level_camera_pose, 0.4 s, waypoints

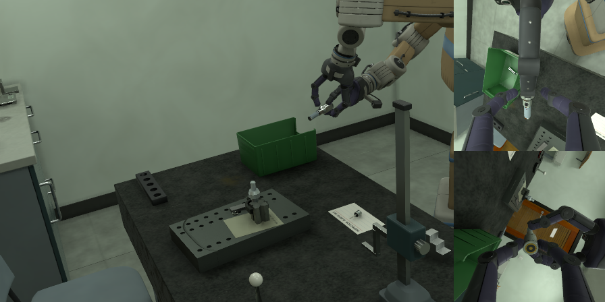R 216 514 1452, -77 10 -64, 20 -90 -39, 18, tips 0 -16 146, 0 19 146. L 206 507 1436, -27 91 31, 67 41 -62, 38, tips 0 27 146, 0 -27 146. Camera 698, -5 39 92, 99 13 0
R554628613423510436520410461018t500500500i500500500 L552627609473591531567541438038t500500500i500500500

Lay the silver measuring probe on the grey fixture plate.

R554628613423510436520410461004t500519491i500472487 L552627609473591531567541438025t500493500i500507500
